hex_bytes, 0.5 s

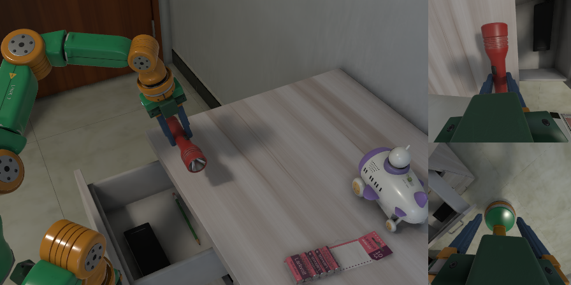R -153 648 289, 0 100 0, -30 0 -95, 80. L -75 663 746, 23 97 11, -88 26 -40, 28. Camera 902, 0 67 74, 100 0 0

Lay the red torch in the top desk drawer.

80080080080080080000083CAE97E37F97E5798FFF
